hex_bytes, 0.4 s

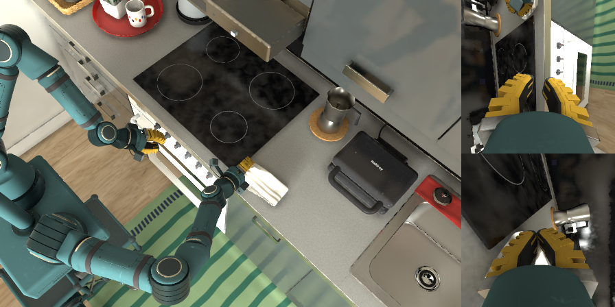R 101 1279 601, 58 28 76, 34 -94 9, 0. L -201 1199 636, 74 64 20, -57 75 -33, 18. Camera 2226, 3 89 45, 100 -3 0

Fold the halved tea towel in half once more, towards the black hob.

80280D7FA80D800823FFF800800800800800800D10
